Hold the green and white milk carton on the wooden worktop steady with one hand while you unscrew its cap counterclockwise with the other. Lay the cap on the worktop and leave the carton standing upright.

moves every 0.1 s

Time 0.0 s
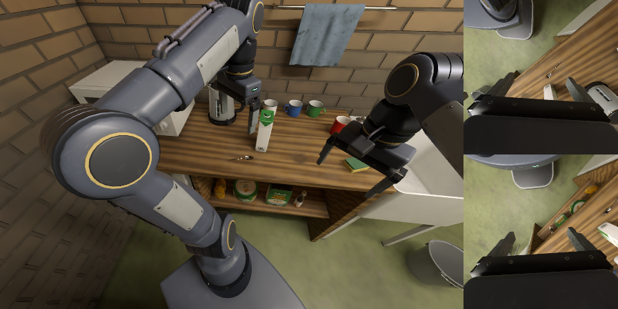C548 R569582307500600500438500578110e567535229 L506570346500600500438500578110e465533283

R500499499 L500499498500500500460
R498501502501499499500 L502500501500503500460
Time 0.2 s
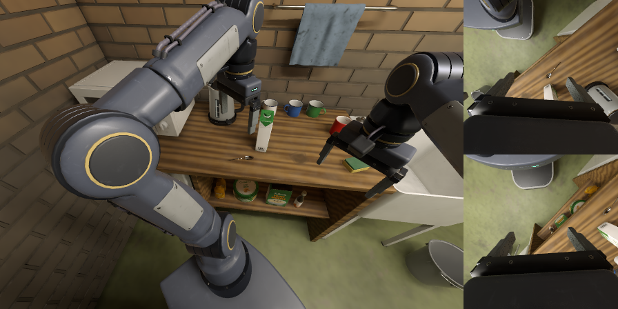C548 R569582307500600500438500578110e567535229 L506570346500600500438500578110e465533283

R496505507502498497500 L504502506500508500460
R492511519505495494500 L510504516500518500460
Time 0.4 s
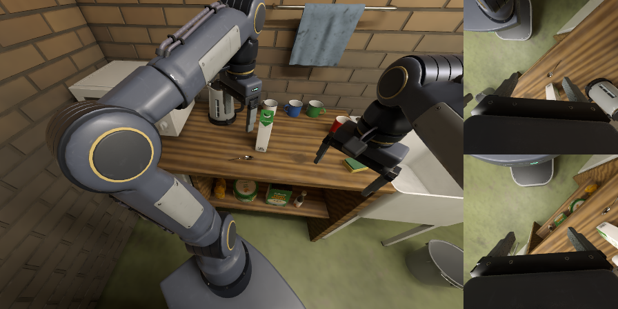C548 R568584309503600502436500577110e566535230 L507571349500600500445500583086e465533285

R487517532509491491500 L516506526500528500463
R482523544512489488500 L521508534501537500500
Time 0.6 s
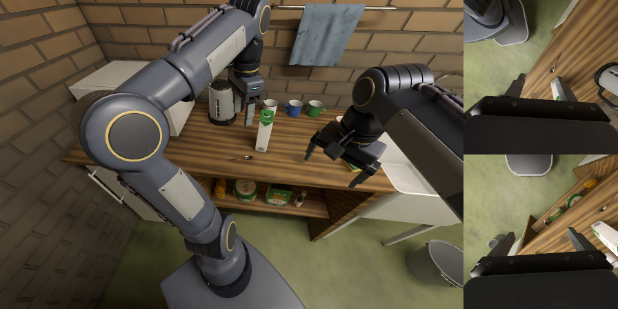C548 R565588317510599509431500572110e564535232 L511573355500600500466500594057e466533292

R478527551514487486500 L524508540501544500500
R474529555516486486500 L526509543500548500500
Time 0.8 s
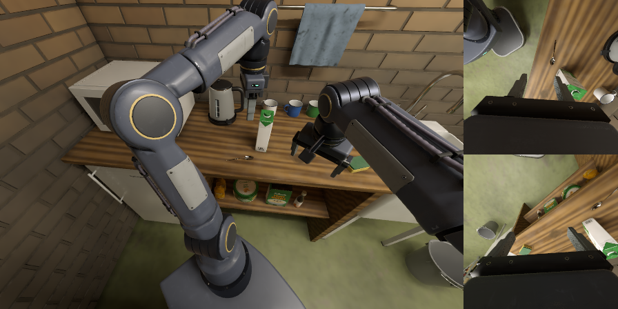C548 R560594329519596521424501565110e561537237 L516575364500600500499500600056e469534302

R473526555518485487500 L526511542500548500500
R472526555519485488500 L525512541501548499500
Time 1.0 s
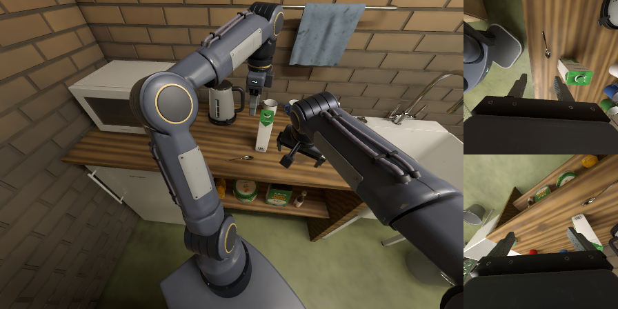C548 R554600341524590535417500556110e556538242 L522577373500600499535501594056e473536313

R474525552519486489500 L524512539501547499500
R473526552520485490500 L524513540501548500500
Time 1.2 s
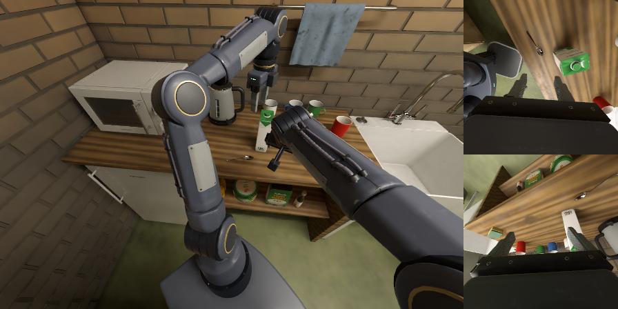C548 R550605350527585546413500550110e552541247 L526579380500600499558500581056e477540322

R473525552520486491500 L525515540501548500500
R474523550519487492500 L524515536501545499500e524527540
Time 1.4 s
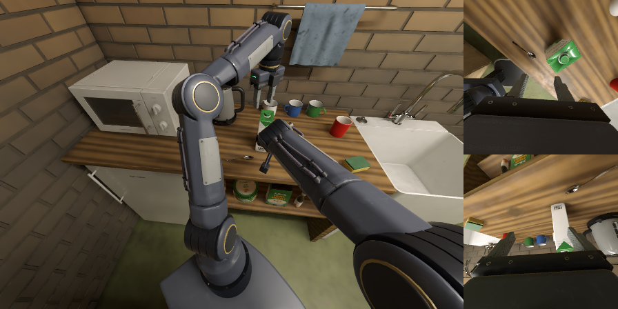C548 R543612364526573563407500538110e546544252 L533584391500600499588500548056e483545332

R478519546517488494500 L521513530501539499500e523526533
R484515538514490496500 L516511524501532500500e522521525
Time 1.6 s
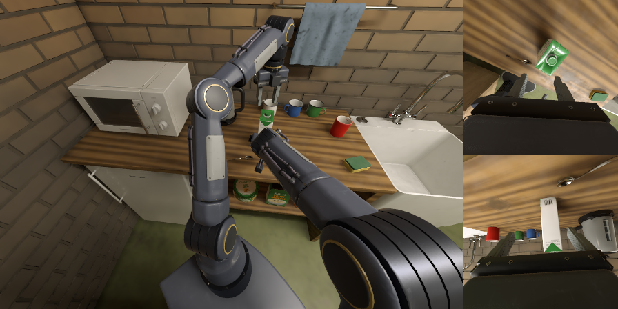C548 R539616374523564573405500530110e541549257 L537586398500600499597500522056e488550339

R490512529512492497500 L513509519501525500500
R493508520509494498500 L509506514501518500500
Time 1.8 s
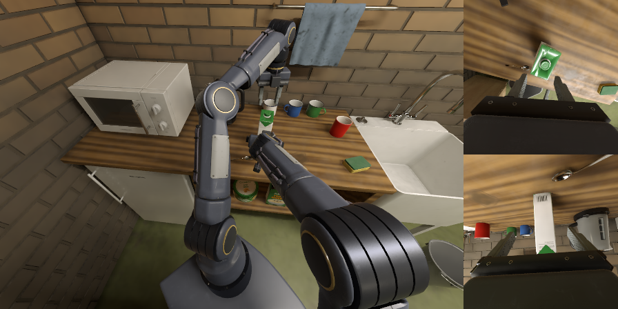C548 R537619379520558579403500525110e537552261 L539589402500600499600500506056e492554343

R496505512506496499500 L507504509501512500500
R499501505504498499500 L504502503501506500500
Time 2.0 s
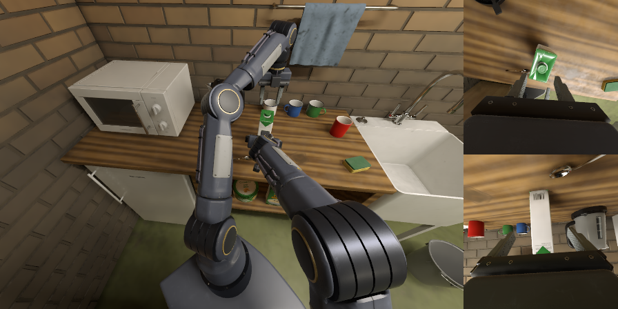C548 R536620382519556581403500523110e535555262 L541590404500600500600500498056e495557345

L501500500
hold
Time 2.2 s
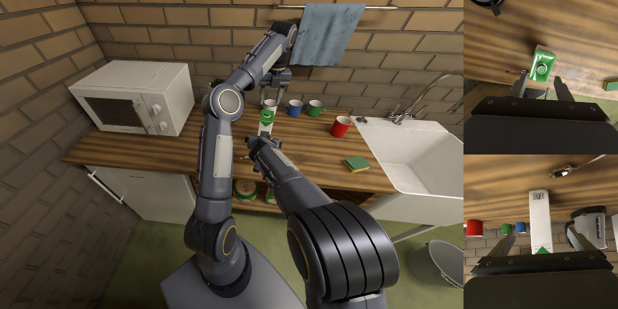C548 R536620382519555582403500522110e533555262 L541590404500600500600500498056e495557345

hold
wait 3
R500498498 L500498497
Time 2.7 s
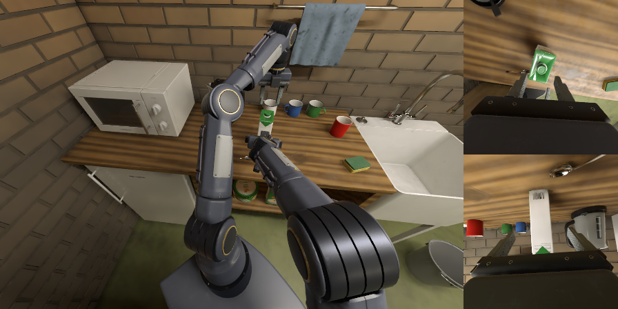C548 R536620382519555582403500522110e533555262 L541590404500600500600500498056e495557345

hold
L500498497
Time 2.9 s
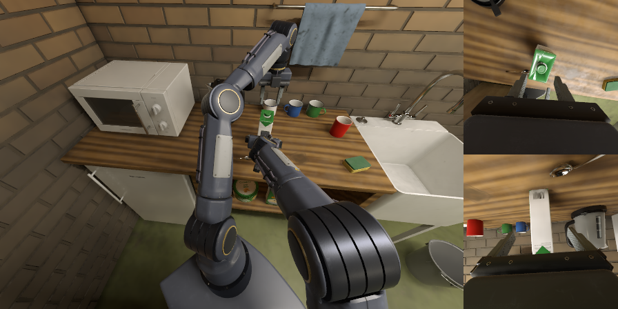C548 R536619382519555582403500522110e533555262 L541589404500600500600500498056e495557345

R500499498
hold
R500500499500500500487 L500500499
R500503504 L500503500
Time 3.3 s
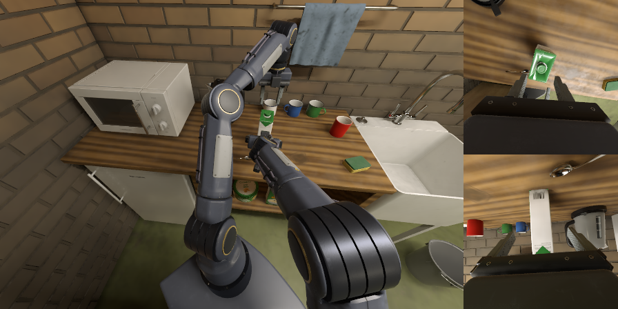C548 R536619382519555582403500522110e533555262 L541589404500600500600500498056e495557345

R501506510 L501507501
R503511517 L501512501499500500500
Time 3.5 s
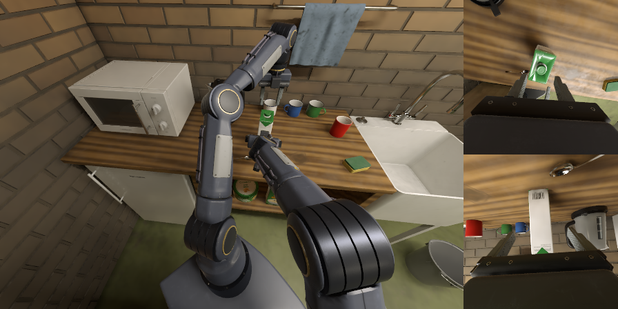C548 R537621384519555582403500522109e534557265 L541591404500600500600500498056e495557345

R504515522500499501500 L502516501
R506517525 L501518500
